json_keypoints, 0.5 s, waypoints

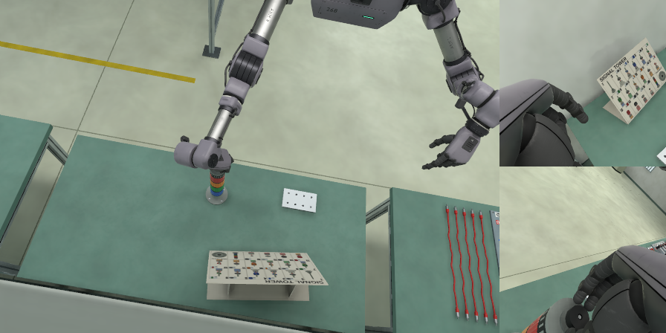R 542 -349 322, 0 0 -100, -54 84 0, 28, tips 15 26 124, 22 68 125, 5 69 125, -11 40 66, -27 38 60. L 480 324 554, -8 -24 -97, -97 23 3, 48, tips 15 -3 124, 24 -90 126, 5 -43 74, -11 -40 66, -27 -38 59. Base. Camera 1040 -267 1452, -42 3 -91, -15 98 10
{"right": {"points": [541.9, -349.0, 442.1, 555.1, -369.1, 322.1, 529.5, -328.8, 322.0], "thumb": [14.7, 25.5, 124.4], "index": [22.3, 67.8, 125.0], "middle": [5.0, 68.7, 125.5], "ring": [-11.3, 40.0, 65.9], "little": [-27.0, 37.5, 59.9]}, "left": {"points": [490.1, 353.3, 670.4, 446.8, 332.3, 555.3, 513.2, 316.5, 553.5], "thumb": [15.1, -3.2, 124.2], "index": [24.4, -89.6, 125.8], "middle": [5.0, -43.3, 74.3], "ring": [-11.3, -40.2, 65.8], "little": [-27.1, -37.8, 59.1]}, "base": [0.0, 0.0, 0.000]}

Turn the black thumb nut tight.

{"right": {"points": [540.9, -349.4, 442.4, 551.2, -367.4, 322.4, 531.8, -330.7, 322.4], "thumb": [15.3, 28.3, 124.4], "index": [22.3, 64.3, 125.0], "middle": [5.0, 63.6, 125.5], "ring": [-11.4, 40.0, 65.7], "little": [-27.2, 37.5, 59.5]}, "left": {"points": [490.0, 353.4, 670.4, 446.7, 332.4, 555.3, 513.2, 316.6, 553.4], "thumb": [15.2, -3.5, 124.2], "index": [24.5, -89.3, 125.7], "middle": [5.0, -43.3, 74.4], "ring": [-11.5, -40.2, 65.1], "little": [-27.3, -37.9, 58.9]}, "base": [-0.1, 0.0, 0.000]}
